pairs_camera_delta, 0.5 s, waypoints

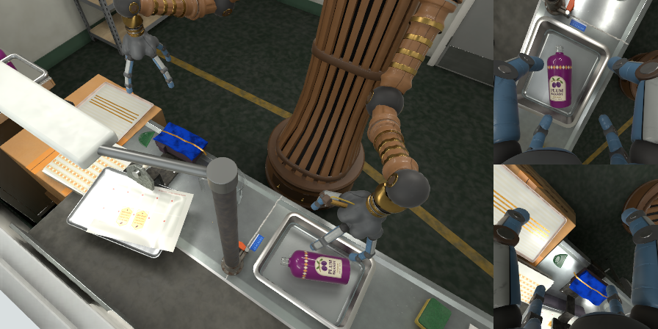R -383 -361 1240, -1 54 84, 83 47 -30, 195, tips 0 -110 179, 109 0 179, 0 109 179, -109 0 179. L 249 186 891, -31 48 82, -56 -79 25, 148, tips 0 84 179, 84 0 179, 0 -84 179, -84 0 179. Camera 1850, 1 -54 -84

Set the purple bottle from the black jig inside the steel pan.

R: position x=+0 y=+1 z=+0 rotation rx=+0.0 ry=-0.1 rz=+0.0 thumb thumb_x=+0 thumb_y=+0 thumb_z=+0 ring ring_x=+0 ring_y=+0 ring_z=+0 | L: position x=+10 y=-20 z=-4 rotation rx=+0.5 ry=+0.2 rz=+0.0 grip=-1 thumb thumb_x=+0 thumb_y=+0 thumb_z=+0 index index_x=+0 index_y=+0 index_z=+0 middle middle_x=+0 middle_y=+0 middle_z=+0 ring ring_x=+0 ring_y=+0 ring_z=+0
